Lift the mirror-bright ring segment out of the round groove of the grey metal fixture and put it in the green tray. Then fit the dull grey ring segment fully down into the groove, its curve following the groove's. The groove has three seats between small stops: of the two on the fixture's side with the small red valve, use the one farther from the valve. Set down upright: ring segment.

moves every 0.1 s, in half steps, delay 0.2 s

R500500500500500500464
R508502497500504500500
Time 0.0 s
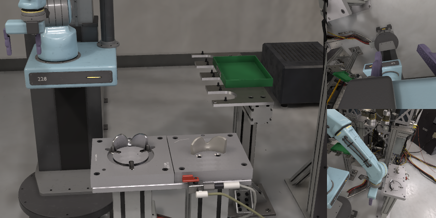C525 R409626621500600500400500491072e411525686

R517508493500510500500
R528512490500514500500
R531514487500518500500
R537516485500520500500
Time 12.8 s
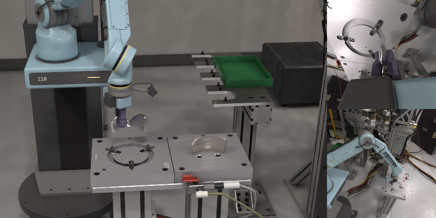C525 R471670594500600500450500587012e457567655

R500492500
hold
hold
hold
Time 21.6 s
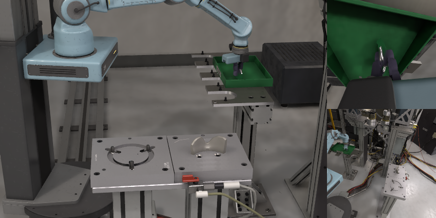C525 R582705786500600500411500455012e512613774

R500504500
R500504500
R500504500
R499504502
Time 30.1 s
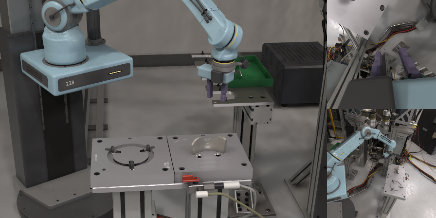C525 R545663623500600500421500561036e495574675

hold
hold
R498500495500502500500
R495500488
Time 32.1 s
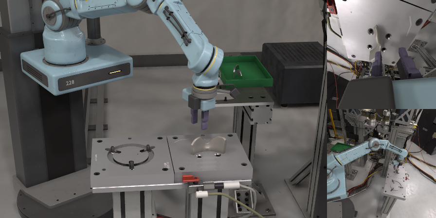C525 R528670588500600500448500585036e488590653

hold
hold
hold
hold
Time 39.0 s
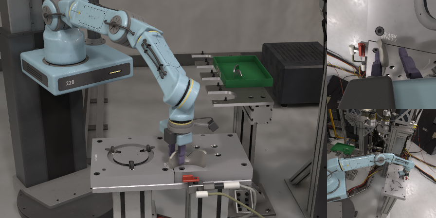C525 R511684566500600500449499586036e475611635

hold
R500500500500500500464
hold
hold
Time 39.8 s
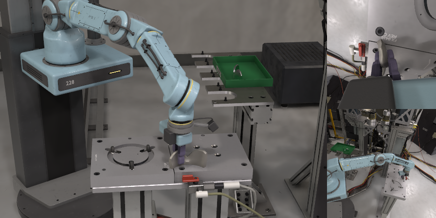C525 R511684566500600500449500586012e475612635

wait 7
R502500501
R502498501500498500500
R500496500500496500500
R500492500500492500500
R500488500500490500500
R500486500500490500500
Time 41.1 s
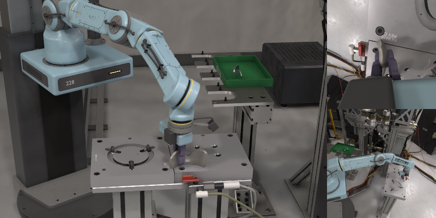C525 R512684566500600500448500585012e475611635

R500486500500488500500
R500484500501486498500
R500482500501482498500
R497480501500480500500
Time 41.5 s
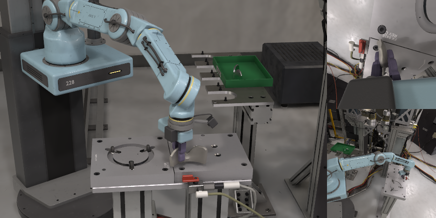C525 R512682566499600500442499581012e475610635

R495478502500480500500
R495476502500478500500
R490476502500476500500
R487476503501474498500
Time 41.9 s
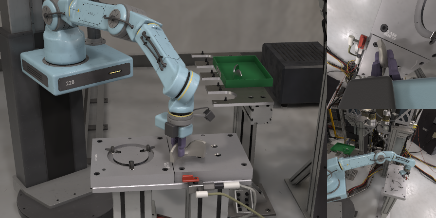C525 R511678566499600500431499573012e474606636

R485478503501472498500
R484478505500472500500
R481480506500470500500
R478482504500468500500
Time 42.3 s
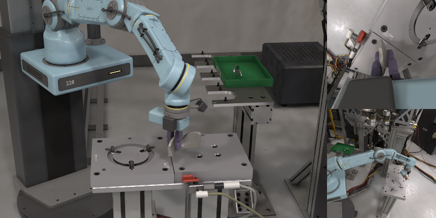C525 R509673567500600500417500556012e473599636

R474486502500468500500
R473486504500468500500
R472488506500466500500
R468490506500464500500
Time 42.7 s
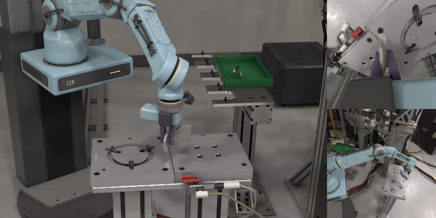C525 R504670567500600500406500534012e471591637

R466494505502466501500
R464494504502466501500
R466494505501466498500
R464494504500464500500
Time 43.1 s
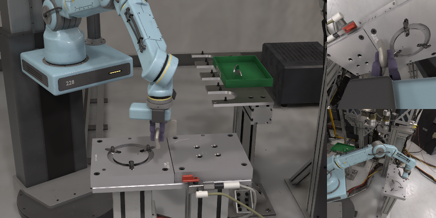C525 R498668569500600500401500511012e467584637

R464494504500466500500
R466496505500466500500
R465496502500466500500
R467500503502468501500
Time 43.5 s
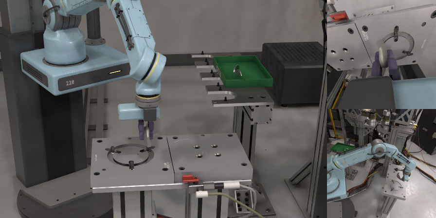C525 R489667570500600500402500482012e462578636

R468502502502468501500
R470502502501468498500
R474504502501470498500
R475506501500470500500
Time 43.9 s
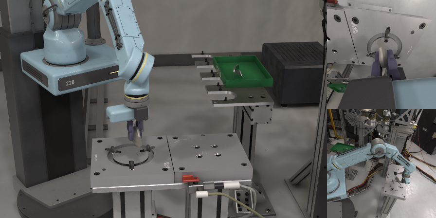C525 R482668570499600500410500457012e456574635

R478508500500472500500
R479508501500474500500
R484510501500476500500
R486510502500476500500
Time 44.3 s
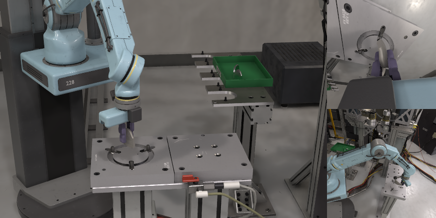C525 R476669570500600500422500437012e451573633

R488512501500478500500
R491512500500480500500
R491512500502482501500
R493510501502484501500
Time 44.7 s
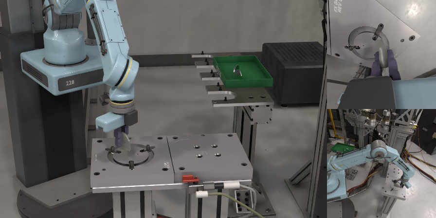C525 R473672571500600500435500424012e448573632

R495510502500486500500
R495508502500488500500
R496506500500492500500
R496504498500494500500
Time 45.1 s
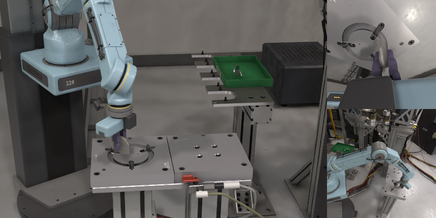C525 R472675571500600501444500417012e446575630

R498502499500496500500
R497500501500496500500
hold
hold
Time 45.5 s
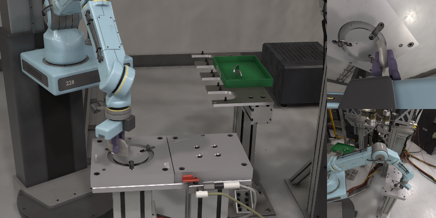C525 R471676570500600500449500414012e445575630

hold
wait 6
R501500498
R501504498
R500506500
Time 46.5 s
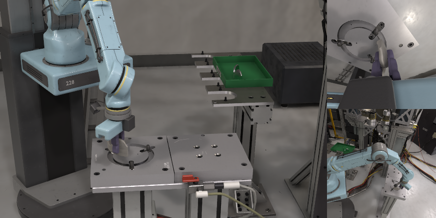C525 R471677571500600500450500413012e445575630

R500506500
R500506500
R500508500
R500508500
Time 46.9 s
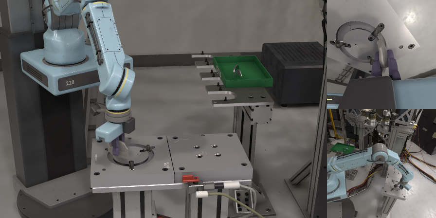C525 R471678570500600500450500413012e445576629

R500508500
R500508500
R499506502
R499504502
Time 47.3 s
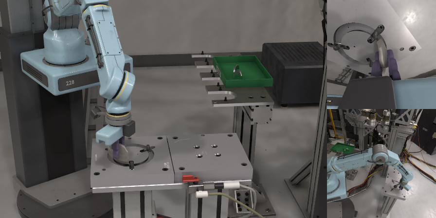C525 R471681570500600500450500413012e446578629

R500504500
R500504500
R500504500
R500502500
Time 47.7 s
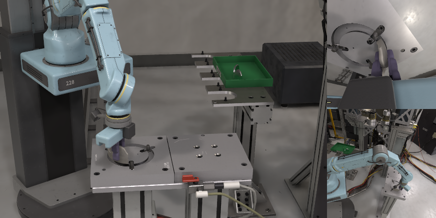C525 R471682570500600500450500413012e446579628

R500502500
R500502500
R499504502
hold
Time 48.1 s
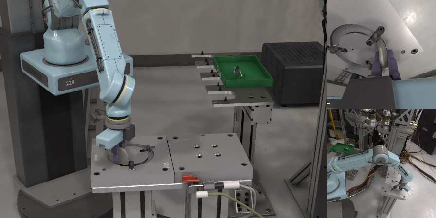C525 R471683570500600500450500413012e446580628

R499502502
R500502500
R500504500
R500502500
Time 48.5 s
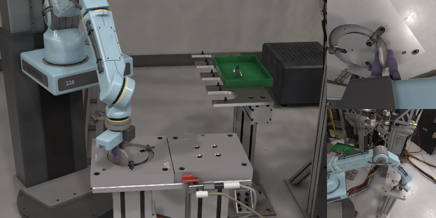C525 R471684571500600500450500413012e446580628

R500502500
hold
R500502500
hold
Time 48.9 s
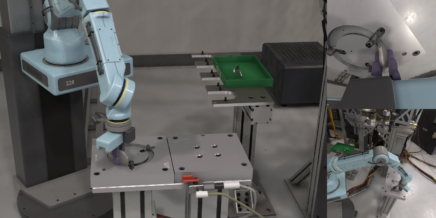C525 R471685570500600500450500413012e446581627

R500500500
R500500500
R500502500
hold
R500504500
hold
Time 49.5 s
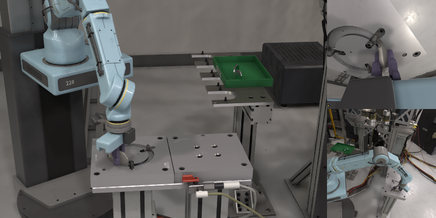C525 R471686570500600500450500413012e446581627

R500498500
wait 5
R500500500
hold
R500502500
R500504500
hold
R500506500
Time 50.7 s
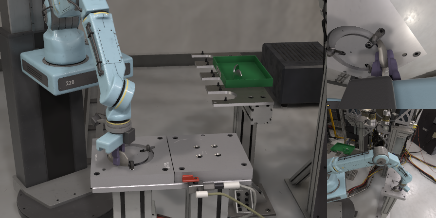C525 R471686570500600500450500413012e446581627

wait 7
R500504500
R500502500
hold
R500500500
hold
hold
R500502500499500502531
hold
hold
hold
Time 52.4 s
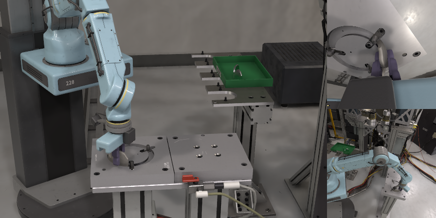C525 R471686570500600500450500413012e446581627

hold
hold
hold
hold
